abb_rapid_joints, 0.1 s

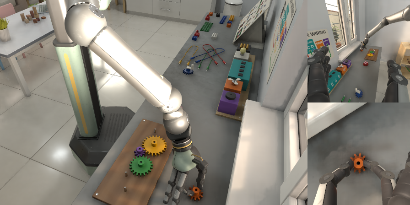R joints 61 77 -103 72 -29 -18 -133, 467 -730 29, 30 -41 -86, -78 -62 3, 17, tips 0 -19 145, 23 102 129, 0 16 147, -23 99 133. L joints 23 46 -6 110 -68 36 132, 482 120 412, 3 -100 -7, -99 -2 -12, 126, tips 0 76 145, 23 -74 147, 0 -74 147, -23 -74 147. Torso joints 759. Camera 349 -1119 714, -3 76 -65, 100 4 0
T_ROB_R: MoveAbsJ [60.8,77.0,-102.7,71.9,-29.3,-18.3,-133.3], vmax, fine, tool0;
T_ROB_R: g_MoveTo 17.1;
T_ROB_R: Set_thumb [0.0,-18.8,145.3];
T_ROB_R: Set_index [23.0,102.1,129.5];
T_ROB_R: Set_middle [0.0,16.0,146.7];
T_ROB_R: Set_ring [-23.0,98.7,132.7];
T_ROB_L: MoveAbsJ [23.4,45.9,-6.3,110.2,-67.6,36.4,131.7], vmax, fine, tool0;
T_ROB_L: g_MoveTo 126.1;
T_ROB_L: Set_thumb [0.0,75.8,144.9];
T_ROB_L: Set_index [23.0,-74.1,146.5];
T_ROB_L: Set_middle [0.0,-74.1,146.5];
T_ROB_L: Set_ring [-23.0,-74.1,146.5];
Set_torso [759.2];

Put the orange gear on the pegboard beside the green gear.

T_ROB_R: g_MoveTo 1.1;
T_ROB_R: Set_thumb [0.0,-6.7,140.5];
T_ROB_R: Set_index [23.0,96.4,134.0];
T_ROB_R: Set_middle [0.0,-2.2,138.4];
T_ROB_R: Set_ring [-23.0,93.7,136.7];
